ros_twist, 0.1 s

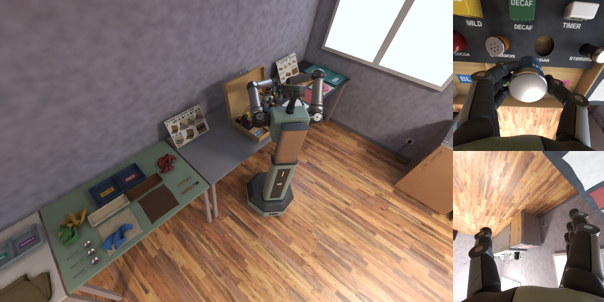R 503 -303 301, -10 -56 -82, 99 -17 0, 126, tips 0 -76 145, 23 74 147, 0 74 147, -23 74 147. L 606 49 181, 0 0 -100, 62 -78 0, 52, tips 0 35 144, 23 -23 146, 0 -35 146, -23 -28 146. Base. Camera -1250 574 1618, 65 -3 -76, -6 -100 -1

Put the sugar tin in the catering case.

right_twist: {linear: {x: 0.000, y: 0.000, z: 0.000}, angular: {x: 0.00, y: 0.00, z: 0.00}}
right_gripper: {position: 0.126}
right_thumb: {thumb_x: 0.000, thumb_y: 0.000, thumb_z: 0.000}
right_index: {index_x: 0.000, index_y: 0.000, index_z: 0.000}
right_middle: {middle_x: 0.000, middle_y: 0.000, middle_z: 0.000}
right_ring: {ring_x: 0.000, ring_y: 0.000, ring_z: 0.000}
left_twist: {linear: {x: 0.098, y: -0.027, z: -0.041}, angular: {x: 0.00, y: 0.00, z: 0.00}}
left_gripper: {position: 0.037}
left_thumb: {thumb_x: 0.000, thumb_y: 0.000, thumb_z: 0.000}
left_index: {index_x: 0.000, index_y: 0.000, index_z: 0.000}
left_middle: {middle_x: 0.000, middle_y: 0.000, middle_z: 0.000}
left_ring: {ring_x: 0.000, ring_y: 0.000, ring_z: 0.000}
cmd_vel: {linear: {x: 0.000, y: 0.000}, angular: {z: 0.00}}
